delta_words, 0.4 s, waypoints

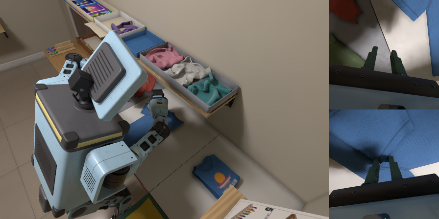R -28 1047 867, -4 100 5, -83 -1 -55, 24. L -232 978 953, 7 100 6, 9 5 -99, 32. Base. Camera 1831, 3 75 66, 100 -3 0

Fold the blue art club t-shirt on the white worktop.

R left 32 up 36 near 7 tipaway 0 L right 11 down 4 away 6 ccw 4 tipright 1 B500500500
